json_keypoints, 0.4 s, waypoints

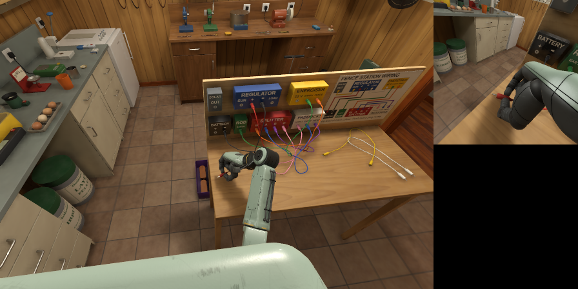R 129 557 57, -34 -12 -93, -30 95 -1, 0, tips 23 41 128, 25 67 131, 8 54 76, -13 52 68. Base. Head 83 48. Camera 39 78 804, 8 66 -74, 99 -12 0
{"arm": {"points": [170.2, 571.3, 168.5, 132.2, 547.8, 56.7, 126.2, 566.8, 56.5], "thumb": [23.2, 41.2, 127.9], "index": [24.6, 66.7, 130.6], "middle": [8.0, 53.6, 76.4], "ring": [-13.4, 52.0, 68.0]}, "base": [0.0, 0.0, 0.000], "head": [1.452, 0.839]}

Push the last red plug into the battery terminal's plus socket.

{"arm": {"points": [166.4, 595.7, 189.0, 124.2, 581.5, 77.1, 123.0, 601.4, 76.8], "thumb": [24.2, 48.6, 124.9], "index": [25.6, 60.5, 127.7], "middle": [7.9, 53.7, 76.8], "ring": [-13.4, 52.0, 67.0]}, "base": [-0.1, 0.0, 0.000]}
